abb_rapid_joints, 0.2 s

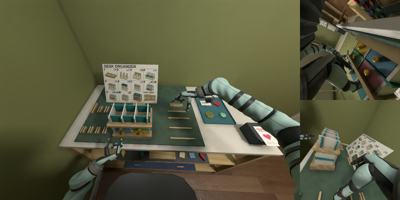R joints 50 56 -44 91 127 -68 -4, 489 -151 992, -25 33 -91, 55 82 15, 60, tips 12 -10 103, 13 87 104, 5 37 62. L joints -33 13 -6 117 -64 51 -51, 309 188 923, 97 -4 26, 3 100 1, 27, tips 12 -12 105, 13 -67 106, 5 -37 62. Torso joints 300. Base. Camera 110 2 1430, 69 3 -73, 4 -100 0
T_ROB_R: MoveAbsJ [50.5,56.2,-43.8,90.7,127.5,-68.0,-3.9], vmax, fine, tool0;
T_ROB_R: g_MoveTo 60.0;
T_ROB_R: Set_thumb [12.4,-10.5,103.2];
T_ROB_R: Set_index [12.8,87.4,104.4];
T_ROB_R: Set_middle [5.5,36.8,61.9];
T_ROB_L: MoveAbsJ [-33.3,13.1,-6.1,117.5,-64.2,51.0,-51.4], vmax, fine, tool0;
T_ROB_L: g_MoveTo 27.3;
T_ROB_L: Set_thumb [12.5,-11.9,104.8];
T_ROB_L: Set_index [13.0,-67.0,105.9];
T_ROB_L: Set_middle [4.9,-36.6,62.2];
Set_torso [300.4];
Set_base [0.0,0.0,0.0];

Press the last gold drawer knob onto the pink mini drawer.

T_ROB_R: g_MoveTo 59.7;
T_ROB_R: Set_thumb [12.3,-10.9,103.5];
T_ROB_R: Set_index [12.7,89.0,104.7];
T_ROB_R: Set_middle [5.5,37.1,61.4];
T_ROB_L: MoveAbsJ [-35.0,14.5,-4.2,118.7,-62.9,52.6,-51.4], vmax, fine, tool0;
T_ROB_L: g_MoveTo 33.7;
T_ROB_L: Set_thumb [12.5,-5.9,104.8];
T_ROB_L: Set_index [13.0,-73.0,105.9];
T_ROB_L: Set_middle [4.9,-36.6,62.4];
Set_base [0.2,0.0,0.0];
